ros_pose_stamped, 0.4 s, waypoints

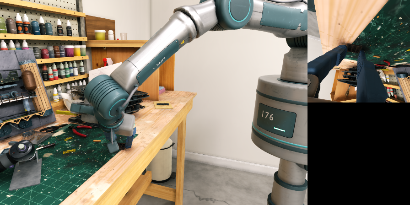R 707 -129 21, -21 -65 -73, 88 -45 15, 33. Camera 853 500 316, -39 -88 -26, -91 40 0
pose: {position: {x: 0.7069, y: -0.1286, z: 0.0209}, orientation: {x: 0.809, y: 0.461, z: -0.268, w: 0.246}}
gripper: {position: 0.0325}

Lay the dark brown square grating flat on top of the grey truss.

pose: {position: {x: 0.7073, y: -0.1291, z: 0.0294}, orientation: {x: 0.809, y: 0.462, z: -0.269, w: 0.245}}
gripper: {position: 0.0287}
